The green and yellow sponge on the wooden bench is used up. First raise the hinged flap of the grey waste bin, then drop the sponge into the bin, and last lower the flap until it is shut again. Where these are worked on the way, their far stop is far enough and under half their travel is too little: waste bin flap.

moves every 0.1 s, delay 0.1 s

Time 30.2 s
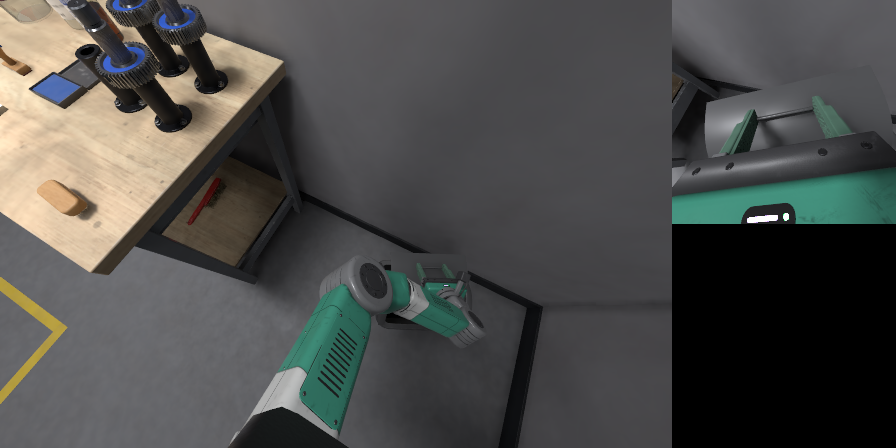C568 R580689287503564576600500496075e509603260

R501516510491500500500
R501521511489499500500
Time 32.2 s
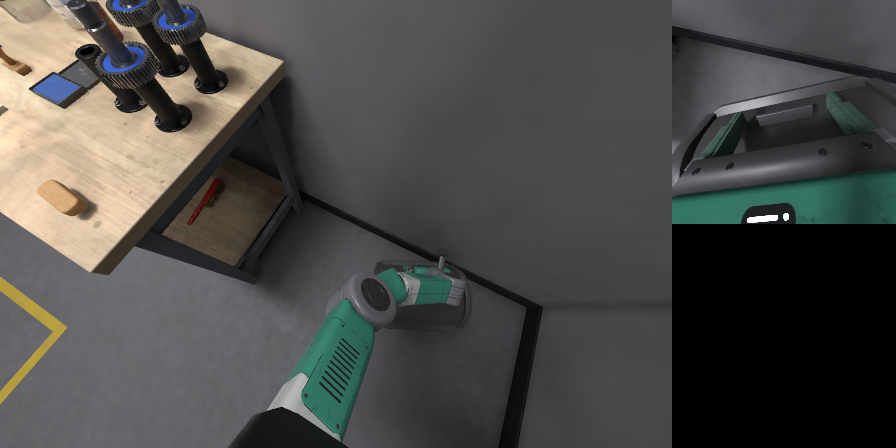C568 R581715291502590544600499496110e511610253

R500467499500500499500
R501459498499501497500
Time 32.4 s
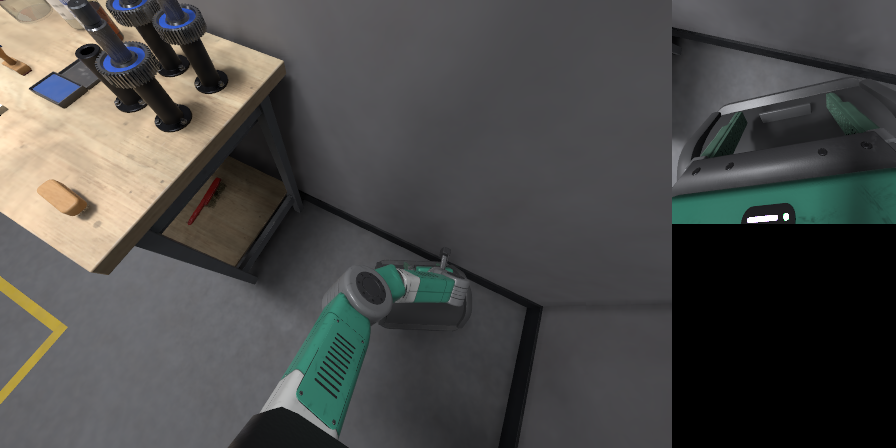C568 R581709291502590544600499496110e509608256

R501455497498502493500
R501456495498502491500
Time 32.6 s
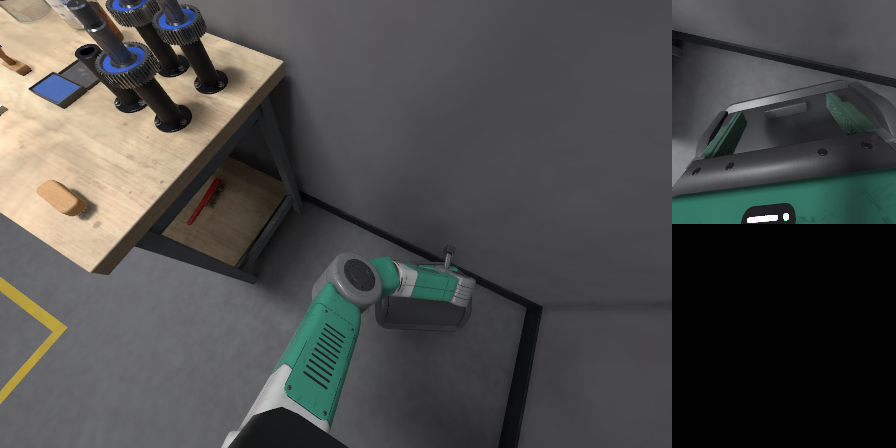C568 R581701290506590543600496495110e505605261

R501461495499502491500
R502467495499502491500e476488514
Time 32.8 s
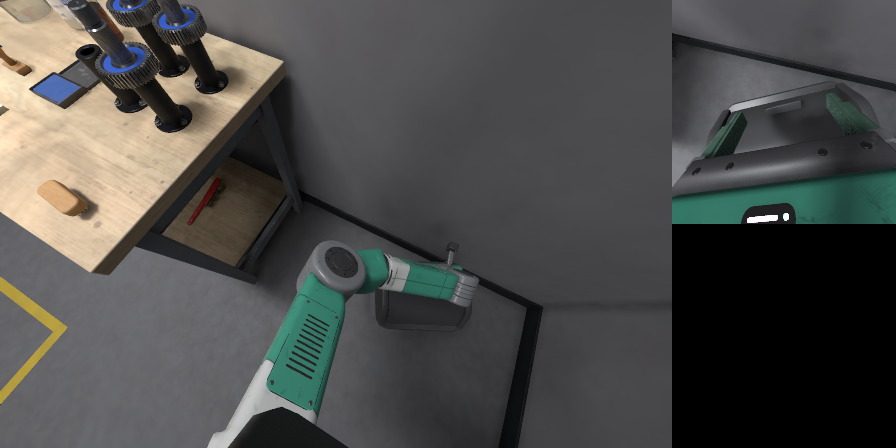C568 R581692289512590542599489494110e498601265

R502476497499502493500
R501482498499501495500
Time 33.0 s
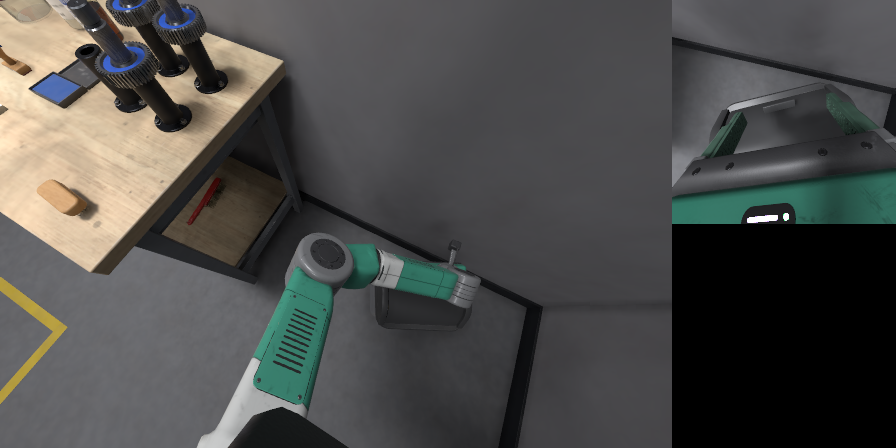C568 R582685288518589541598483492110e493599268

R501490499
hold
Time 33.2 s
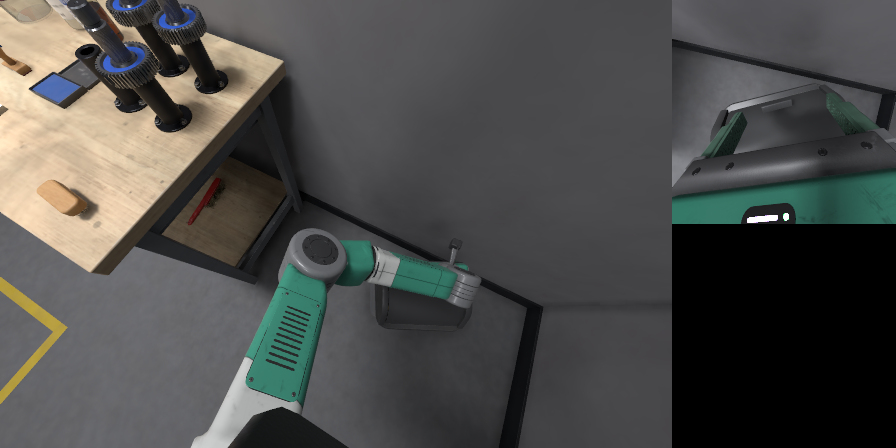C568 R582682288521589541598480492110e490597270

hold
hold
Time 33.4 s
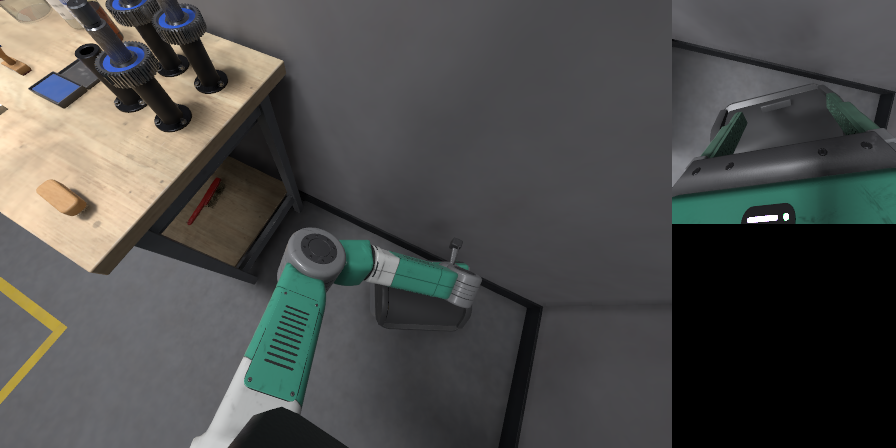C568 R582682288521589541598480492110e489597270

hold
hold
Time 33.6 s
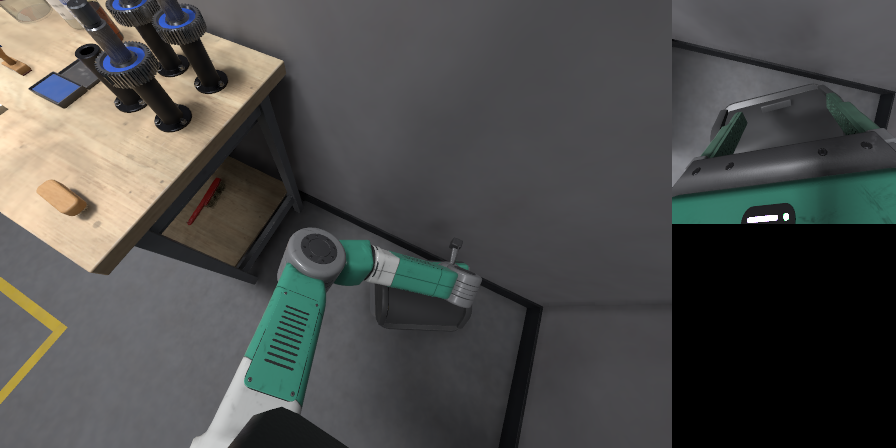C568 R582682288521589541598480492110e489597270

hold
hold
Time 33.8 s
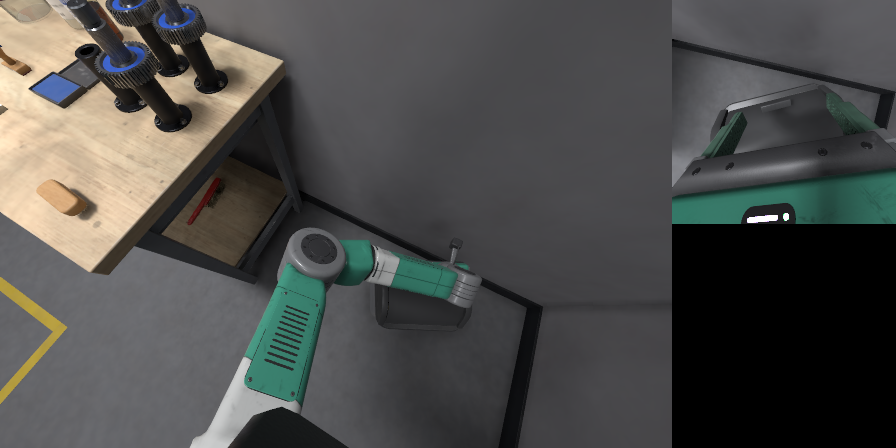C568 R582682288521589541598480492110e489597270

hold
hold
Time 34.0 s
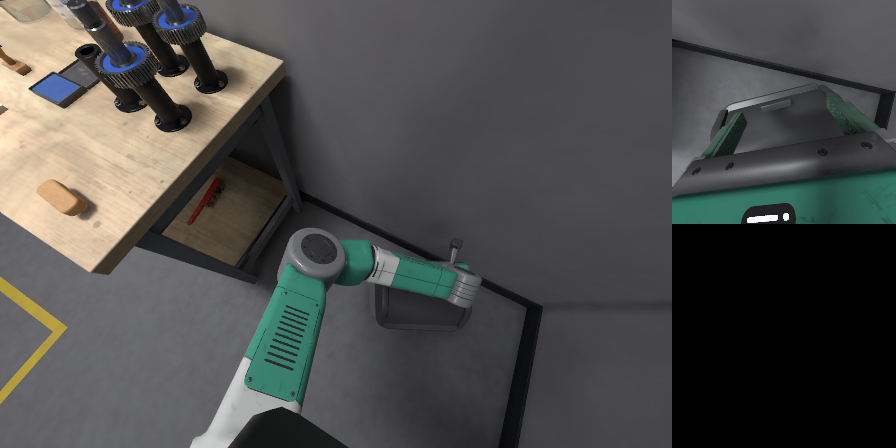C568 R582682288521589541598480492110e489597270

done
